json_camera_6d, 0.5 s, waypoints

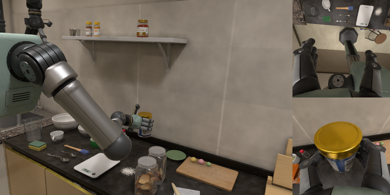R -7 149 1267, 57 18 80, 79 18 -59, 69, tips 0 -46 145, 23 39 146, 0 41 147, -23 41 147. L -565 -268 1132, -4 97 23, 85 15 -51, 126, tips 0 76 145, 23 -74 147, 0 -74 147, -23 -74 147. Camera 1488, 4 -97 -23
{"right": {"position": [-0.007, 0.149, 1.267], "rotation": [0.250, -0.967, 0.044, 0.786, 0.176, -0.593], "gripper": 0.069, "thumb": [0.000, -0.046, 0.145], "index": [0.023, 0.039, 0.146], "middle": [0.000, 0.041, 0.147], "ring": [-0.023, 0.041, 0.147]}, "left": {"position": [-0.565, -0.268, 1.132], "rotation": [0.532, -0.175, 0.828, 0.846, 0.155, -0.511], "gripper": 0.126, "thumb": [0.000, 0.076, 0.145], "index": [0.023, -0.074, 0.147], "middle": [0.000, -0.074, 0.147], "ring": [-0.023, -0.074, 0.147]}}

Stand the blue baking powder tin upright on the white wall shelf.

{"right": {"position": [0.002, -0.050, 1.213], "rotation": [0.241, -0.969, 0.045, 0.800, 0.172, -0.575], "gripper": 0.054, "thumb": [0.000, -0.019, 0.140], "index": [0.023, 0.024, 0.144], "middle": [0.000, 0.023, 0.144], "ring": [-0.023, 0.021, 0.144]}, "left": {"position": [-0.565, -0.268, 1.132], "rotation": [0.532, -0.176, 0.828, 0.846, 0.155, -0.511], "gripper": 0.126, "thumb": [0.000, 0.076, 0.145], "index": [0.023, -0.074, 0.147], "middle": [0.000, -0.074, 0.147], "ring": [-0.023, -0.074, 0.147]}}
